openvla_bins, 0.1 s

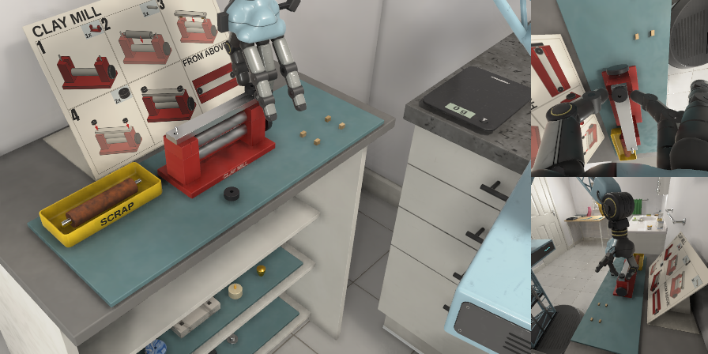R -26 -178 1144, -1 77 63, 53 54 -66, 38, tips 0 -32 176, 30 118 163, 0 29 178, -30 116 164. Camera 736, 1 -77 -63

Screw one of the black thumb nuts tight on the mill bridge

128 128 128 128 100 105 65 128 128 128 128 129 127 128 128 128 128 129 127
